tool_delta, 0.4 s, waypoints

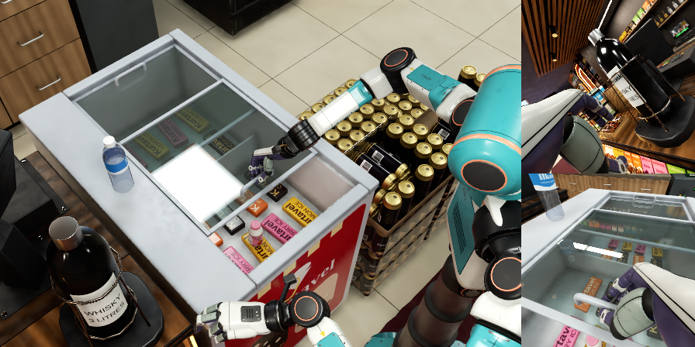R -19 1369 1022, -27 82 -51, -66 22 72, 1, tips 15 44 120, 20 64 122, 3 56 123, -12 55 119, -27 62 108. L -105 1155 477, -57 82 -2, 82 57 3, 55, tips 16 -12 122, 24 -82 123, 6 -82 123, -9 -31 78, -18 -32 70. Camera 1683, 0 79 61, 100 1 0

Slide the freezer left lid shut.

R485404516501500502499t505527483i500485495m501490496r500501500l500495499 L499500500500500500501t500500500i500501500r499500499l500500501
